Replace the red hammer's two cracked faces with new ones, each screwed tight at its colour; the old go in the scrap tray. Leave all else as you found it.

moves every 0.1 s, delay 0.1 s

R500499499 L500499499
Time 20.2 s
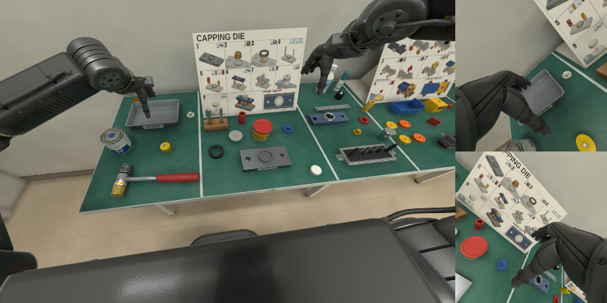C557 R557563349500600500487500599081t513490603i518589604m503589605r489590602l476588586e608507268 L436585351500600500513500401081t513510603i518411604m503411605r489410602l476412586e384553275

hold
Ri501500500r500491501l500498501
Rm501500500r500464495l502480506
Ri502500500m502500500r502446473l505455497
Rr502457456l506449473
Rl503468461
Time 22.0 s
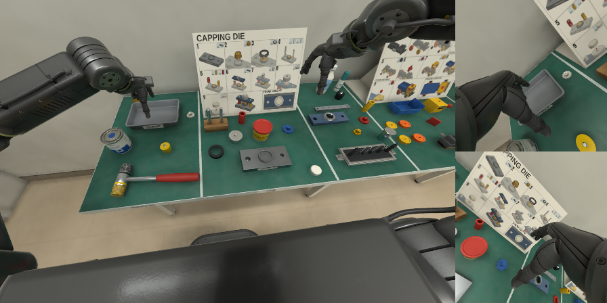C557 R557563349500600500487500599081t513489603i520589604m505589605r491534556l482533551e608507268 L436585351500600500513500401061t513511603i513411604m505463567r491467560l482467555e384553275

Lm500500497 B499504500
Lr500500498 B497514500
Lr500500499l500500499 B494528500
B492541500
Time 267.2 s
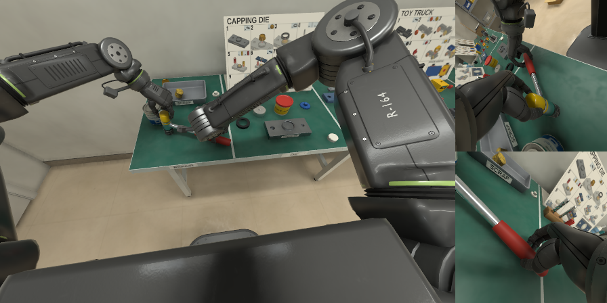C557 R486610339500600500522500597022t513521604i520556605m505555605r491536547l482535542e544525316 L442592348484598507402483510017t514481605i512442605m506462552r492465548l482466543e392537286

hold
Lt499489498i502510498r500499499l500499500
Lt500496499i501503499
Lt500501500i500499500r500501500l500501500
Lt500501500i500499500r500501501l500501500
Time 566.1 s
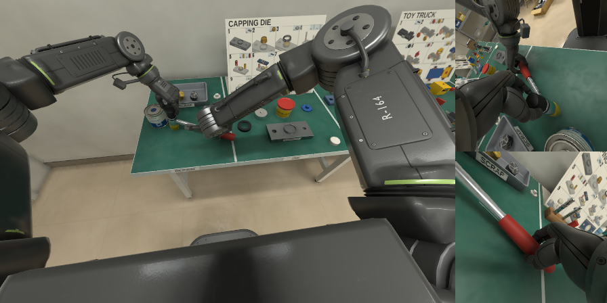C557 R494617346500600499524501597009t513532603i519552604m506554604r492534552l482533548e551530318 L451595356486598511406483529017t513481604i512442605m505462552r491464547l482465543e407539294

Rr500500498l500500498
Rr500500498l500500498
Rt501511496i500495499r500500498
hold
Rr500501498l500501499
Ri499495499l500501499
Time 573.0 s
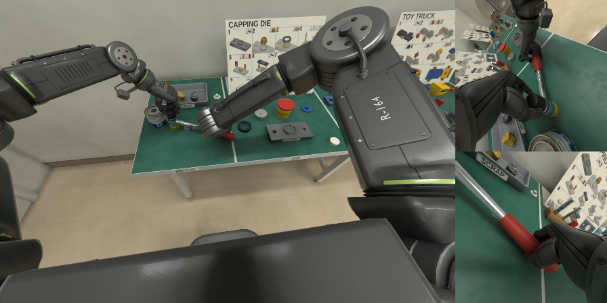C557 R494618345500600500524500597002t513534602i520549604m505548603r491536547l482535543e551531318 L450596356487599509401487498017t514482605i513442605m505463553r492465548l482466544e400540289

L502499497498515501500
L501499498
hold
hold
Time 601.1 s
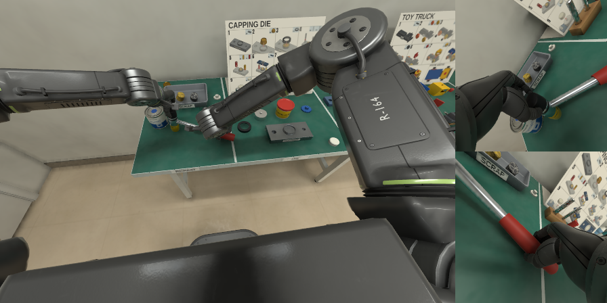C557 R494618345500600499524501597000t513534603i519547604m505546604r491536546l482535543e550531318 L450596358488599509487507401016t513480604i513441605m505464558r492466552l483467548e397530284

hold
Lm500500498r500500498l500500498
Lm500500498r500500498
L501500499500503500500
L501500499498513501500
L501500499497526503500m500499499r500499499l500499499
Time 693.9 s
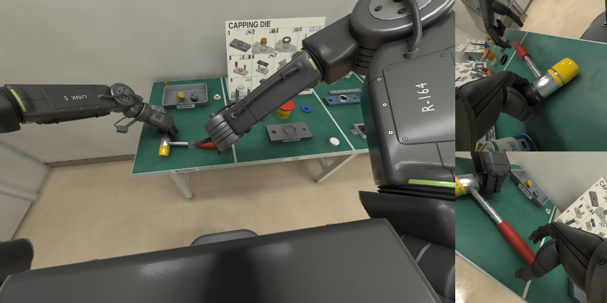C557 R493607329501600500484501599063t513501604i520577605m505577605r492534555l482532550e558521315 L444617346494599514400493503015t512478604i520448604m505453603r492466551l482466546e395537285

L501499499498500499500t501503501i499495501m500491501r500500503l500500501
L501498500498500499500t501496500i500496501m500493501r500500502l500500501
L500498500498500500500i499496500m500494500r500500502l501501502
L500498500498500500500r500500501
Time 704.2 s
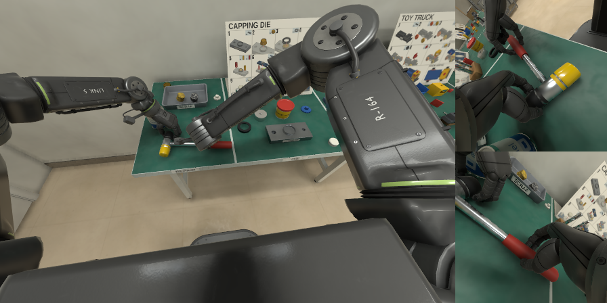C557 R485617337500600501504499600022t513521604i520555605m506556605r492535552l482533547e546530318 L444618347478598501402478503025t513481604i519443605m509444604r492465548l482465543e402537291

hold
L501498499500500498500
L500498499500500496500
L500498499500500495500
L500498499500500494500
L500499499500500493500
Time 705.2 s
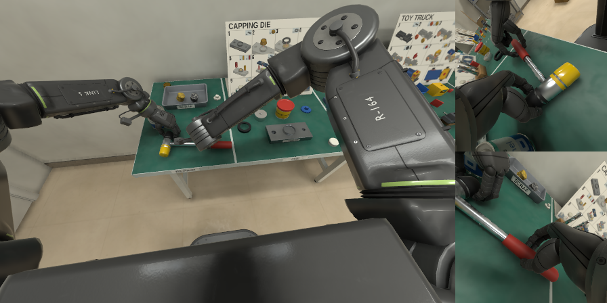C557 R485617337500600501504499600022t513521604i520555605m506556605r492535552l482533547e546530318 L444618347487599500401487503025t513480604i518442606m506443605r492464548l482465543e400540289

L501498500i500525489m505521489
hold
hold
Lt505457477i499524490m496522488
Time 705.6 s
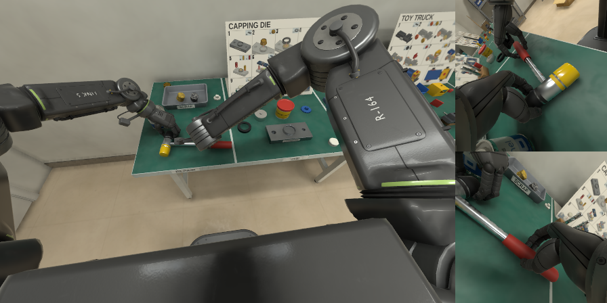C557 R485617337500600501504499600022t513521604i520556605m506556605r492535552l482533547e546530318 L444618347491600500400491503025t513480604i518442606m508443605r492464547l482465543e399542288

hold
hold
L501499499500500497500
L501499499500501496500
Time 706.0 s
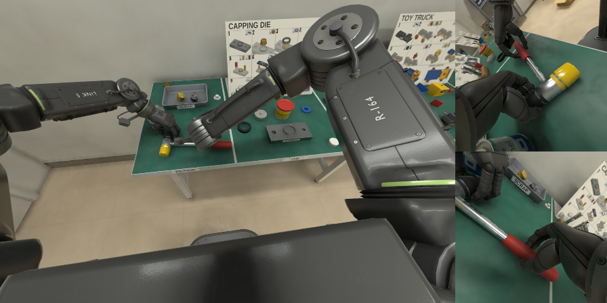C557 R485617337500600501504499600022t513521604i520556605m506556605r492535552l482533547e546530318 L444618347491600501400491503025t513480604i522442606m503443605r492464547l482465543e399542288

L501499499500501495500
L501499499500501495500
L501498498499500494500
L500498498499500494500
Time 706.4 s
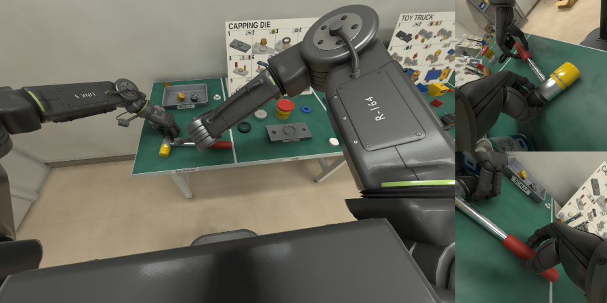C557 R485617337500600501504499600022t513521604i520556605m506556605r492535552l482533547e546530318 L444618347494600501400494503025t514480604i523442606m503443605r492464547l482465543e398543288

hold
hold
hold
hold
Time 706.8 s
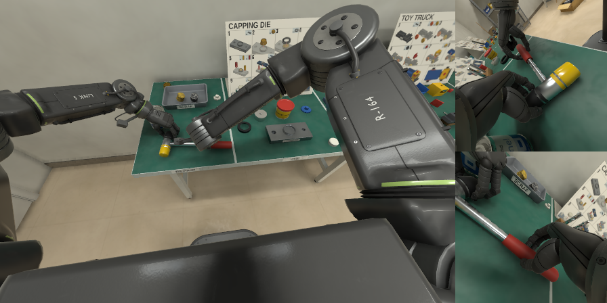C557 R485617337500600501504499600022t513521604i520555605m506556605r492535552l482533547e546530318 L444618347498600500400498503025t514480604i523442606m503443605r492464547l482465543e397544287

L502498499
R501503499 Lt504458478i494526489
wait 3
L501498499500501497500
L501498499500500496500
Rt502509499m500497500 L501498499500500495500
L501498499500500495500
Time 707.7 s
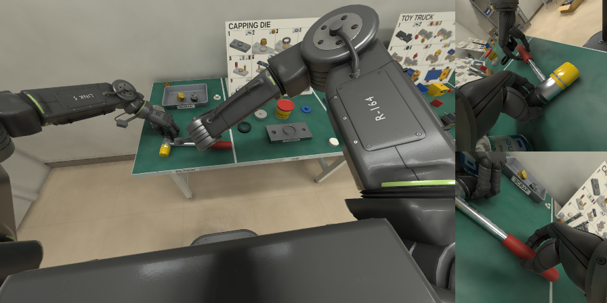C557 R485617337500600501504499600022t513521604i520555605m506556605r492535552l482533547e546530318 L444618347499600500400499503025t513480604i521442606m502443605r492464547l482465543e397545287

hold
hold
hold
hold
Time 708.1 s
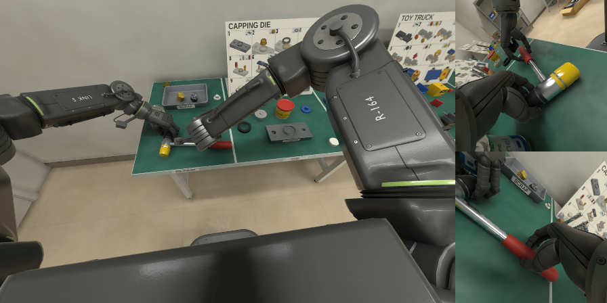C557 R485616337500600501504499600023t513520605i520555605m506556605r492535552l482533547e546530318 L444618347503600500400503503023t513479604i521443606m502444604r492464547l482465543e396546287

L501498500500500499500
hold
hold
L501498499
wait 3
Lt504459478i495526488
L502497499
hold
hold
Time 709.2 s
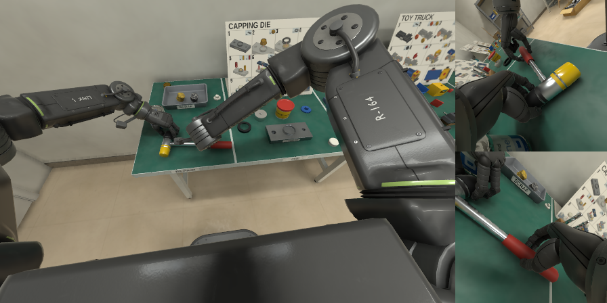C557 R485616337500600501504499600023t513520605i520555605m506556605r492535552l482533547e546530318 L444618347504600500400504503023t513479604i523443605m502445604r492464547l482465543e396546287

hold
hold
Rt502511497i499497499m500498500 Li494526488
R501503499t503512497i499496499r500500499l501500499
Rt503513497m500497500 L501497499
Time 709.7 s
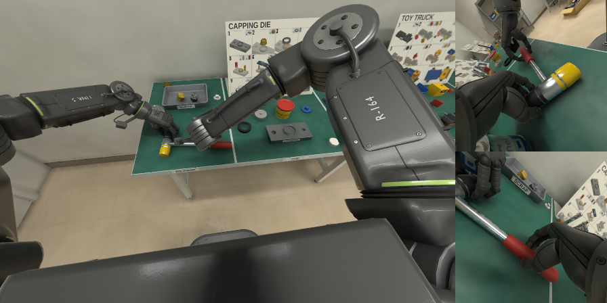C557 R485616337500600501504499600023t513520605i520555605m506555605r492535552l482533547e546530318 L444618347504600500400504503023t512479604i521444605m502445604r492464547l482465543e396546287

Lt505459479i499525489m502521489
hold
hold
Li503523491m500520490
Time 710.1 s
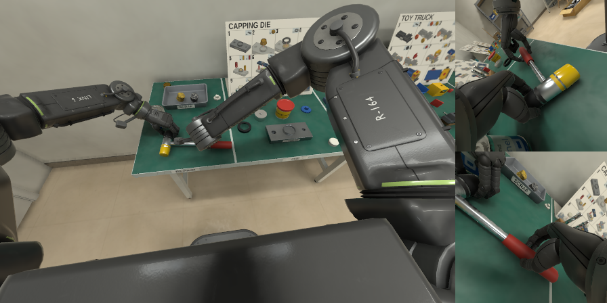C557 R485616337500600501504499600022t514521605i520555605m506556605r492534551l482533546e546530318 L444618347504600500400504503022t510479604i514444605m504444604r492464547l482465543e396546287

hold
Li501524490
Rt502515496i499495499r500501499l500501499 Li496526488
Rt502516496i499494499m499496500
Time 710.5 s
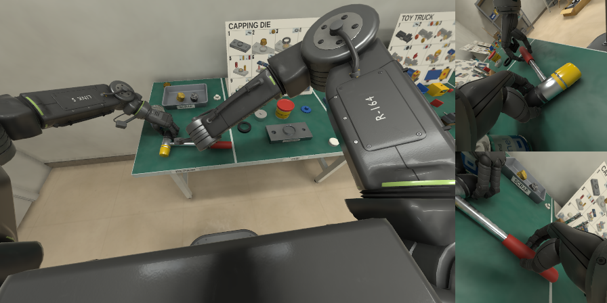C557 R485616337500600501504499600022t514520605i520555605m506555605r492535551l482534546e546530318 L444618347504600500400504503022t512479604i521444605m504445604r492464547l482465543e396546287

Rt502517495m499495499r500501498
Rt502518494i499493498l500500499
Rt503520494m500494499
L501498499500501499500t503463482i497524489m500518491
Rt503522493i499492498m500494499r499500499l500500499 L501498499500501497500t503464484i497523490m501517492
L501497499500501496500t503465485i498521491m501516492
Rt503523492m500493498r500501498l500501499 L500497499500500495500t503466486m500515493
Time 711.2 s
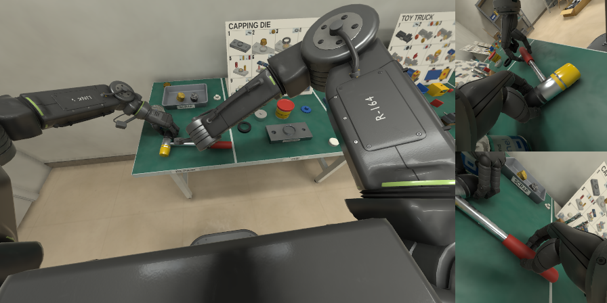C557 R485616337500600501503499600022t513521604i519555605m505555605r492536549l482534544e546530318 L444618347505600500400505503022t511479604i518444605m505445604r492464547l482465543e396546286

L500497498500500495500t502467486i499520492m498513494
L500497499500500495500t503468487
L500498499499500495500t503469487m499514494
L500498499499501495500t503470488
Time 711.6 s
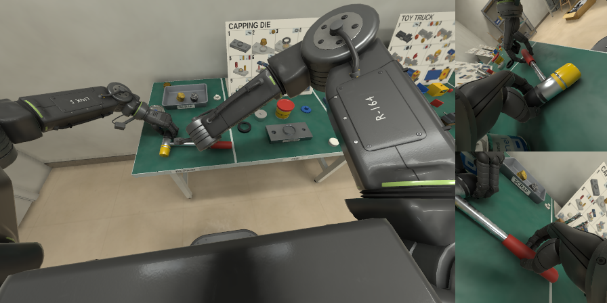C557 R485616337500600501503499600021t513521604i519555605m506555604r492536547l482535543e546530318 L444618347510600500401510503020t511477603i519444605m506445604r492464547l482465543e395548286

L500498499500501496500
R501503499
hold
L501497499
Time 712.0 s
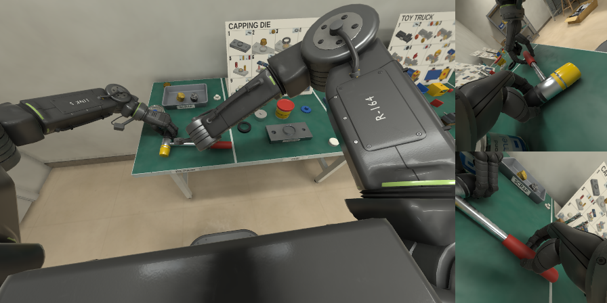C557 R485616337500600501503499600021t513521604i519555605m506555604r492536547l482535543e546530318 L444618347514599500401514503019t511477603i519444605m506445605r492464547l482465543e395550285

hold
Lt504471489
hold
L501497499500500499500
L501497499500500497500
L500498499500500496500
L500498499499500495500
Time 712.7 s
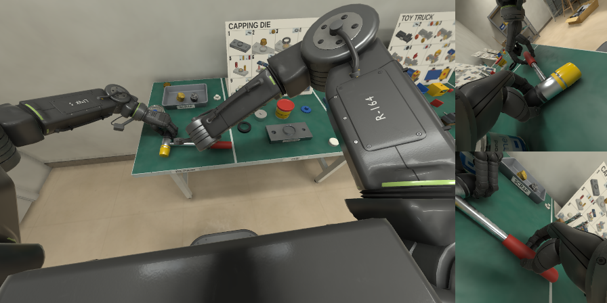C557 R484616337500600501503499600021t513521604i519555605m506555604r492536547l482535543e546530318 L444618347516599500401516503019t511477604i519445605m506446605r492464547l482465543e395550285

L500498499499500495500
L500498500500500495500
Rt502523493m499494500l500500499 Li497520492
L500497499
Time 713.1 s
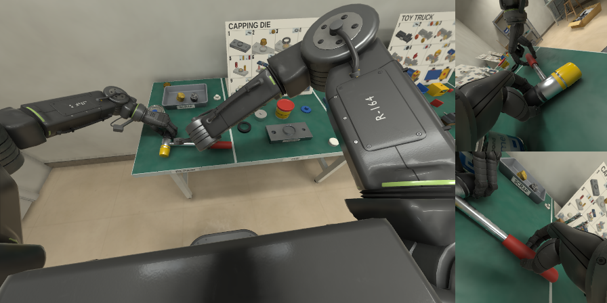C557 R484616337500600501503499600021t513521604i519555605m506555604r492536547l482535543e546530318 L444618347521598499402521503017t511476603i519445605m506447604r492464547l482465543e394552285

hold
Lt506473489i500519492
hold
hold
Lt503482494i499513495m500508496
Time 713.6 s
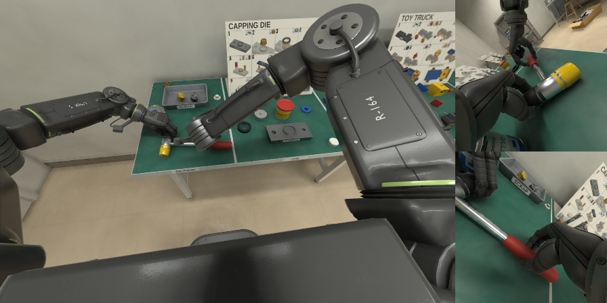C557 R484616337500600501503499600022t513520605i519554605m505555605r492536547l482535543e546530318 L444618347522598500402522503017t511475603i518445605m505447604r492464547l482465543e394552285

Lt500496499i499503499m500502499
R501503500 Lt499500500i499499500m500499500
Lt499501500i499499500m499499500
Lt500501500i499499500m500499500
Lt500501499i500499499m500499499
R502503499 Li500499500m500499499
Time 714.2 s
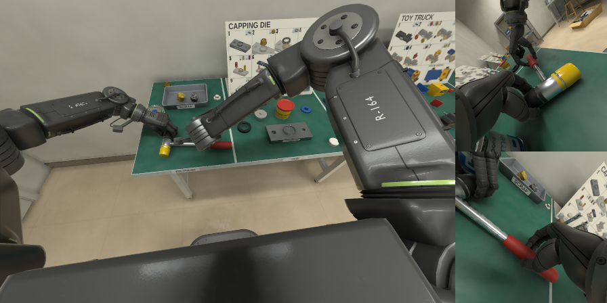C557 R484616337500600501503499600021t512521605i519554605m505555605r492536547l482535543e546530318 L444618347522598500403522503025t510480604i517442605m505443605r492464547l482465543e394552285

Li500499500
R502503499i500491497m500492497 Lt501501499i500496500m500496499r500500501l500500501
Lt502501500i501495500m500495500r500502503
Lt503501500i502497500r500502505l500502504
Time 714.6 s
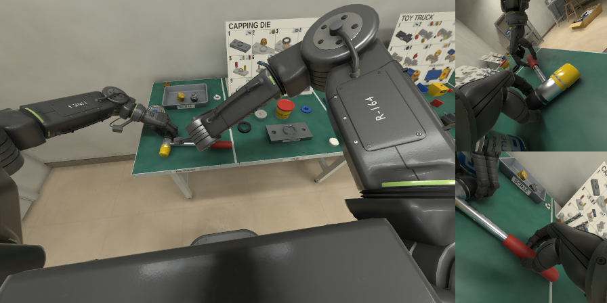C557 R484616337500600501504499600021t513522604i519555605m505556606r492536547l482535543e546530318 L444617347522598500403522503031t510483604i517439605m505441605r492464547l482465543e394552285

R501503499 Lt503500501i502500500m500498501r500501503l500501503
R501504499 Lt503504501i501497500m500496501r500500502
Lt501504501r500500502l501501502
Ll501501503
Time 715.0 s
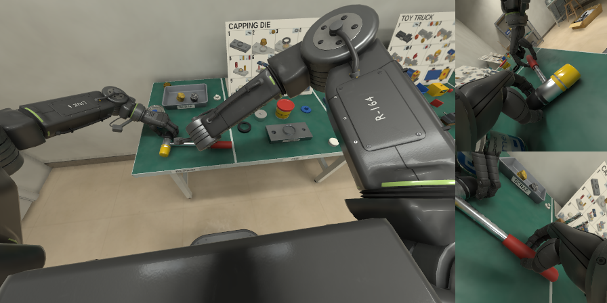C557 R484616337500600501504499600021t513522604i520555605m505556605r492536547l482535543e546530318 L444617347522598500403522503037t513485604i519436605m506436605r492466551l482466547e394552285

R501503499 Lt499501500l500500501
Lt499503500i500497500m500497500r500500502l500500502
L502499499500500504500t499502500
L503498498500500508500t499503500i500497500m500497500
L504497497500500513500r500500501
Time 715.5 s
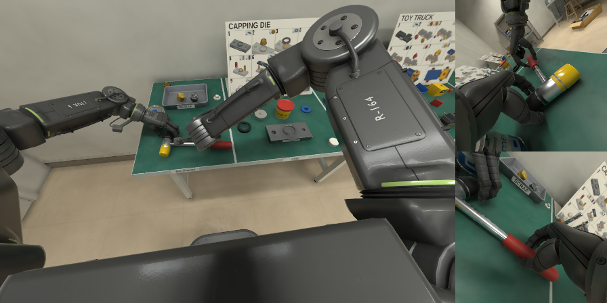C557 R484616337500600501504499600021t513522604i520555605m505556605r492536547l482535543e546530318 L444617347521598500402521503046t513490605i519431605m506431605r492466554l482467550e394552285

L504497496500499515500t500503500i500498500m500498500
R501504499 L504497497500499515500t500502500
L503498497500499513500
hold
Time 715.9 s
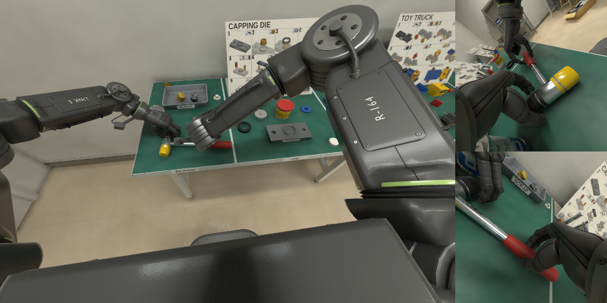C557 R484616337500600501504499600021t513522604i520555605m505556605r492536547l482535543e546530318 L444617346507600500400507503051t513492605i520429605m506429605r492466555l482467550e395547286

R501503499
L501499499500500502500
R501504499
hold
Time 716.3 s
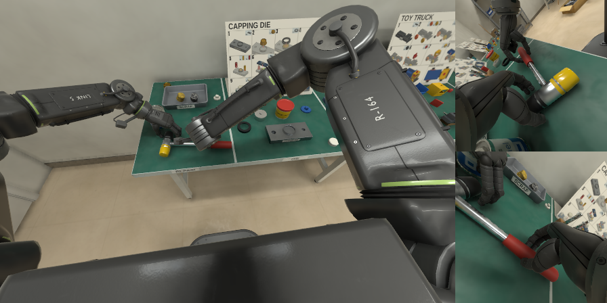C557 R484616337500600501504499600021t513522604i520555605m505556605r492536547l482535543e546530318 L445617346500600500400500502051t513493605i520429605m506429605r492466555l482467550e396544286

hold
R501503499
hold
L500501500
R501504499
hold
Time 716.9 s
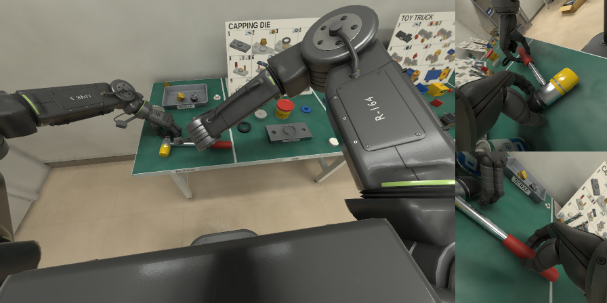C557 R484616337500600501504499600021t513522604i520555605m505556605r492536547l482535543e546530318 L445617345500600500400500502051t513493605i520429605m506429605r492466555l482467550e396544286

L501500500
R501503499
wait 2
R501504499
Lt500503500i499496501m499506498
Lt500509500i497490500m499522488
Lt500514499i495486499m499531472
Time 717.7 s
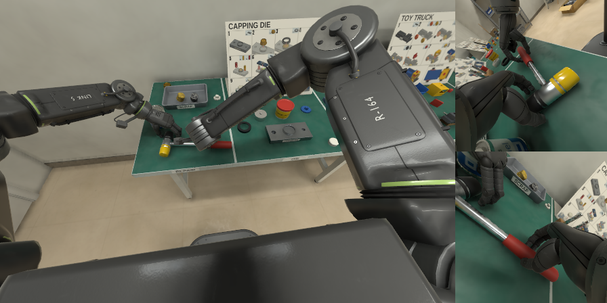C557 R484616337500600501504499600021t513522604i520555605m505556605r492536547l482535543e546530318 L445617346500600500400500502052t512493605i519428606m505430605r492466555l482467550e396544286

Lt500514499i494487498m500525465
Lt500510498m501517469
Lt500505499i498497499
Lm500501493
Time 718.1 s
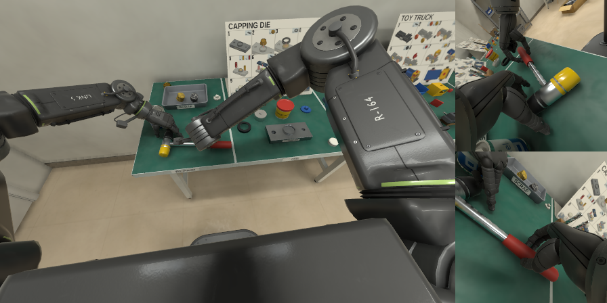C557 R484616337500600501504499600021t513522604i520555605m505556605r492536547l482535543e546531318 L445617346500600500400500502060t512509604i513411604m505462570r492466555l482467550e396544286

hold
Lt500495501i500503501
L501500500500500502500t500493501i500505501
L501500500500500504500t500489501i500508501
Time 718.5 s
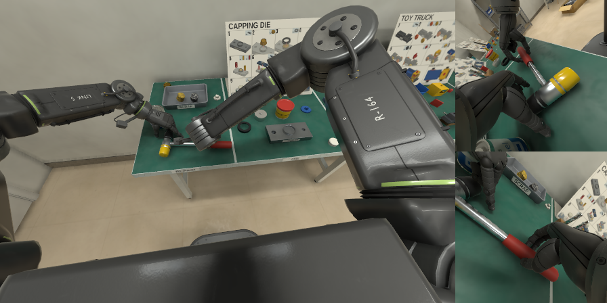C557 R484616337500600501504499600021t513522604i520555605m505556605r492536547l482535543e546531318 L445617346500600500400500502059t512510604i513413604m505463563r492466555l482467550e396544286

L501500500500500505500t500487500i500511500
L502500500500500507500t500488500
L502500500501500508500t500495500
L502500500501500508500t500494500i500505499
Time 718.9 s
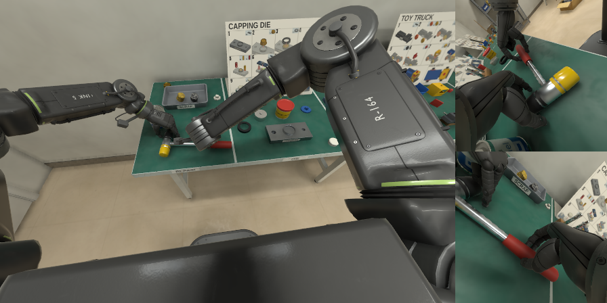C557 R484616337500600501504499600021t513522604i520555605m505556605r492536547l482535543e546531318 L445617346495600500400495502038t513495604i513427606m505463563r492466555l482467550e397543287

L502500500500500508500t500493500i500504500
L502500501500499508500t500501500i500501500
L502500501500500507500t500498500i500504500
L502500500500500506500t500492499i500510499m500500499l500500499
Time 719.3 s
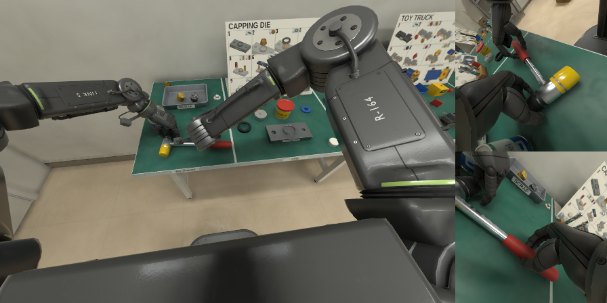C557 R484616337500600501504499600021t513522604i520555605m505556605r492536547l482535543e546531318 L445617346486599500401486502030t513489605i513430605m505463563r492466555l482467550e399540289

Lt500501500i499500500m501500500l501500500
Lt500498500i500503500l501500500
Lt500501500i500498500l500500501
Lt500496500i500505500
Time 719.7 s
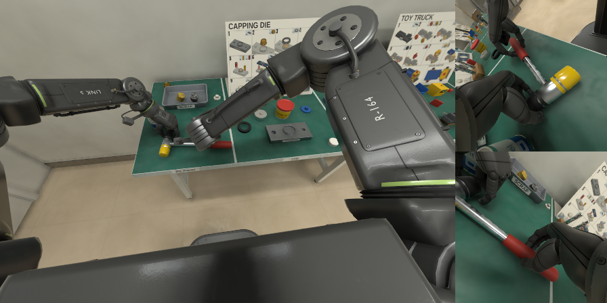C557 R484616337500600501504499600021t513522604i520555605m505556605r492536547l482535543e546531318 L445618346481598500402481502027t513488604i512434605m505463562r492466555l483467550e401538290

Lt500495500i500505500
hold
Lt500501500i500505500
Lt500501500i500505500
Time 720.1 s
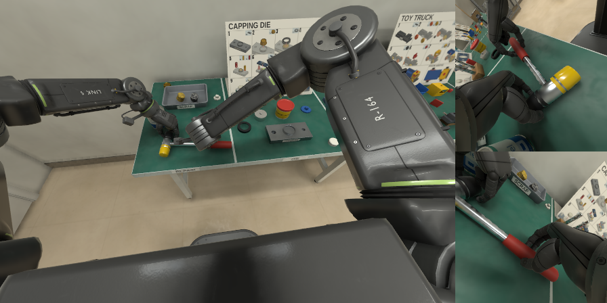C557 R484616337500600501504499600021t513522604i520555605m505556605r492536547l482535543e546530318 L445618346481598500402481502022t513486605i513439605m506463562r492466555l482467551e401538290

Li500505500
Li500505500
Lt500497500i500503500
Lt502480496i503517494m499500498r500500499l500500498
Lt503466489i506530485m500500497r500500497
Lt504459483i507536478l501500498
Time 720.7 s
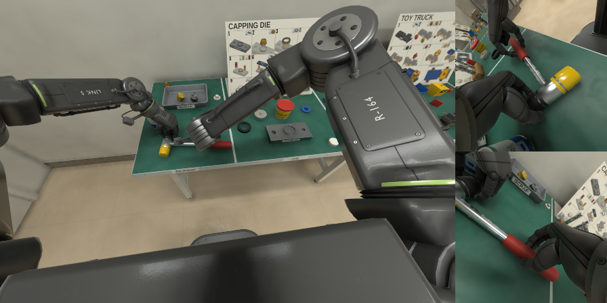C557 R484616337500600501504499600021t513522604i520555605m505556605r492536547l482535543e546531318 L445618346481598500402481502019t513486605i513445606m506463562r492466555l482467550e401538290

Li507535479m500500497l501500498
Lt505460482i508536478r500500498
L501499500m500500497r500500498l500500498
Li508537478r500500498l500500498
hold
Lt504461483m500500498r499500498l500500498
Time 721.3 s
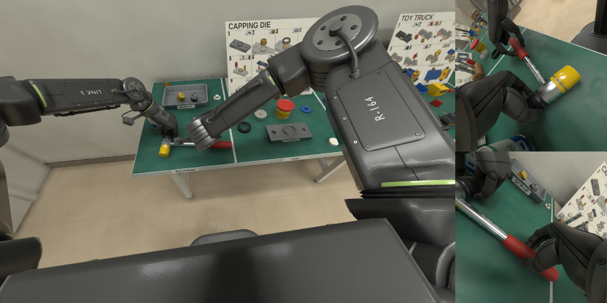C557 R484616337500600501504499600021t513522604i520555605m505556605r492536547l482535543e546530318 L445618346481598500402481502017t513483604i513445605m506463557r492466551l483467546e401538290

L501499500500500499500
L501499500500500498500
L500499500500499496500m500500498r500499498l500499499
L500499500500499495500
Rt503522493m500491497 L500499500500500494500
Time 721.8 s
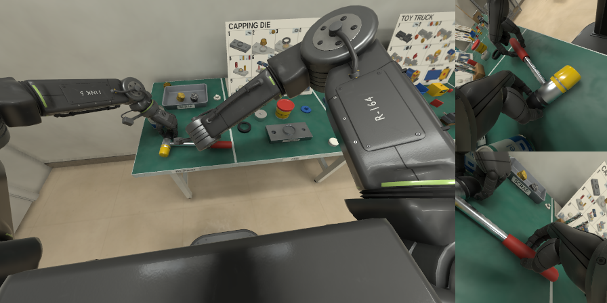C557 R484616337500600501504499600021t513522604i520555605m505556605r492536547l482535543e546530318 L445618346483599500401483502017t513483604i513446605m506463555r491466549l482467544e400539290

L500499500500500493500
L500499500500500493500
L500499499500500493500t505461483m500499499r500499499l500499499
L500499499501500494500
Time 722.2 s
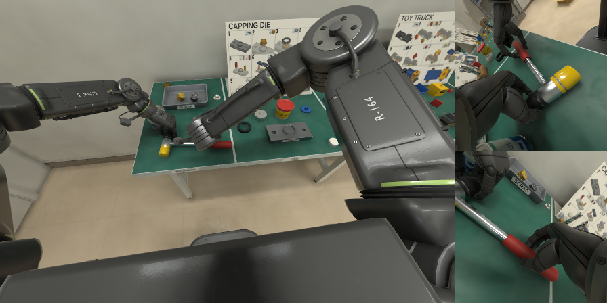C557 R484616337500600501504499600021t513522604i520555605m506556605r492536547l482535543e546530318 L444618346490599500401490502017t512483604i513445605m506463553r492465548l482466544e399541288

L500499499500500494500
hold
L501499500500500496500
L501499500
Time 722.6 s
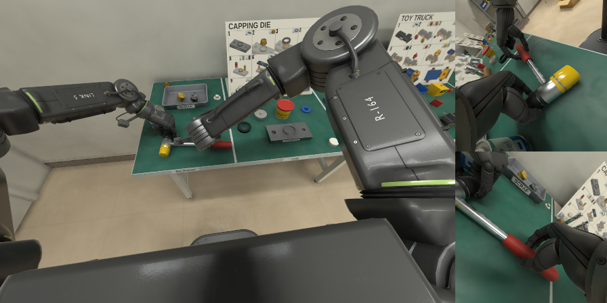C557 R484616337500600501504499600021t513522604i520555605m506556605r492536547l482535543e546530318 L444617346495600500400495502017t512482604i513444606m506462552r492464547l482465543e397543287

L501499500500500496500
hold
hold
hold
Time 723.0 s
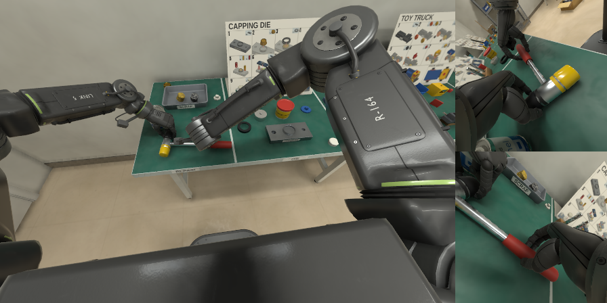C557 R484616337500600501504499600021t513522604i520555605m506556605r492536547l482535543e546530318 L444618346497600500400497502017t512482604i512444606m506462552r492464547l482465543e397544287

L502499499500500497500
L501499499500500496500
L501499499500500495500
hold
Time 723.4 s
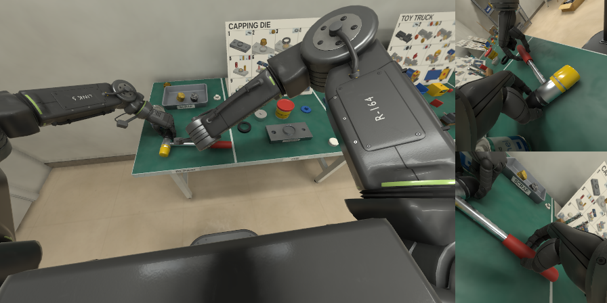C557 R484616337500600501504499600021t513522604i520555605m506556605r492536547l482535543e546530318 L444618346499600500400499502017t512482604i513444606m506462552r492464547l482465543e396544287

L501499499500500496500
hold
hold
hold
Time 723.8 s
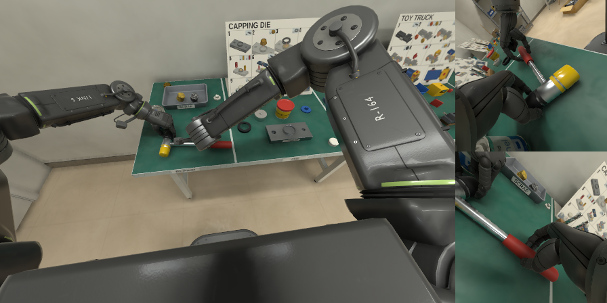C557 R484616337500600501504499600021t513522604i520555605m506556605r492536547l482535543e546530318 L444618346501600500400501502016t512482604i512444606m506462552r492464547l482465543e396545286

L502499500500500497500t505463484
L502499500500500496500
L501499499500500495500
L501499499500500495500i509540476
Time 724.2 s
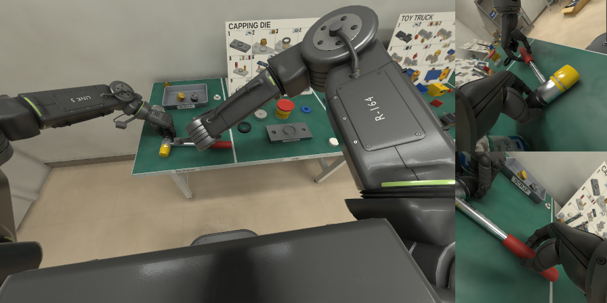C557 R484616337500600501504499600021t513522604i520555605m506556605r492536547l482535543e546530318 L444617346503600500400503502017t512482604i512444606m506462552r492464547l482465543e396546286

L501499499500500495500
L501499499500500495500
L501499500500500495500
hold
